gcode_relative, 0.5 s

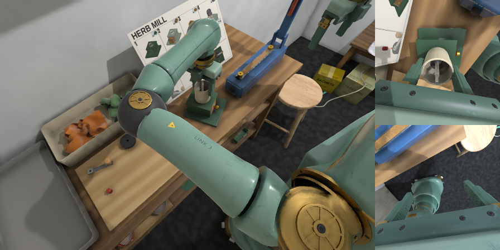R 424 -238 245, 0 0 -100, 0 -100 0, 110. L 548 139 122, 0 1 -100, -91 -42 0, 58. Base. Camera 158 376 641, 47 -19 -86, -48 -87 -7

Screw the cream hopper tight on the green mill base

T2 G91 G1 X0.2 Y-0.2 Z0.3 A0.0 B0.0 C-3.7 S47.6
